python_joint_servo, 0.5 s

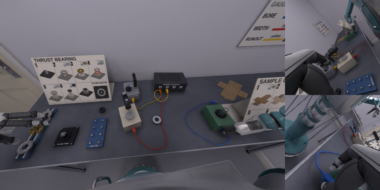R joints 78 108 -108 103 136 -57 -128, 245 -475 45, 23 2 -97, 0 100 2, 17, tips 15 24 124, 15 70 125, 7 43 74. L joints -2 47 41 122 112 -98 -45, 311 338 219, 12 -32 -94, -32 88 -34, 96, tips 15 12 123, 21 -106 124, 4 -106 125. Torso joints 335. Base. Camera 136 -12 538, 65 -10 -75, -16 -99 0
right.servo_j([1.365, 1.890, -1.880, 1.806, 2.376, -0.989, -2.230])
right.gripper.move(0.017)
right.move_thumb(0.015, 0.024, 0.124)
right.move_index(0.015, 0.070, 0.125)
right.move_middle(0.007, 0.043, 0.074)
left.servo_j([-0.040, 0.822, 0.717, 2.124, 1.956, -1.718, -0.789])
left.gripper.move(0.096)
left.move_thumb(0.015, 0.012, 0.123)
left.move_index(0.021, -0.106, 0.124)
left.move_middle(0.004, -0.106, 0.125)
torso.move(0.335)
base.move(0.000, 0.000, 0.000)

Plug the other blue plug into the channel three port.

right.servo_j([1.354, 2.041, -1.704, 1.952, 2.344, -1.055, -2.047])
right.move_index(0.015, 0.069, 0.125)
left.servo_j([-0.041, 0.821, 0.718, 2.124, 1.956, -1.719, -0.789])
